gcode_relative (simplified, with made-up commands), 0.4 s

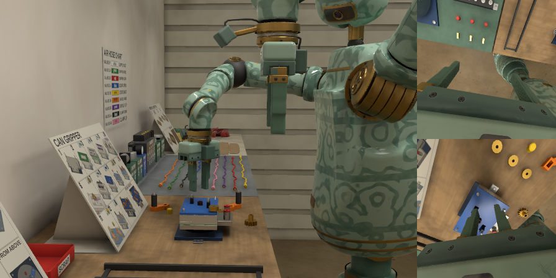R 445 -64 113, 1 0 -100, -67 -74 -1, 33. L 275 413 325, 0 0 -100, 0 -100 0, 110. Base. Camera 324 1140 384, 8 -99 -12, -100 -8 0

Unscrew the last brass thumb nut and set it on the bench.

T1 G91 G1 X-33.6 Y73.4 Z24.7 A0.3 B0.5 C-16.9 S33.1
